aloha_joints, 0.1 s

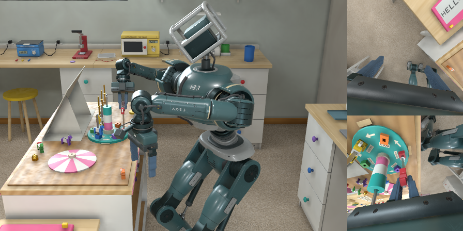R joints 126 124 -105 133 -74 96 -44, 245 -384 159, 23 39 -89, -86 50 0, 15. L joints 121 52 -110 82 108 -98 27, 500 344 255, 0 0 -100, 0 -100 0, 110. Torso joints 303. Base. Camera 1003 1372 887, -47 -80 -38, -86 51 0
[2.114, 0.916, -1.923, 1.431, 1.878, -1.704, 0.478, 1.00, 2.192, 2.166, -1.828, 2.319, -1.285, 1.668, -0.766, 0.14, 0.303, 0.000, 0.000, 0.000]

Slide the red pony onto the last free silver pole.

[2.116, 0.915, -1.922, 1.429, 1.878, -1.706, 0.477, 1.00, 2.189, 2.198, -1.897, 2.326, -1.342, 1.628, -0.802, 0.07, 0.302, 0.000, 0.000, 0.000]
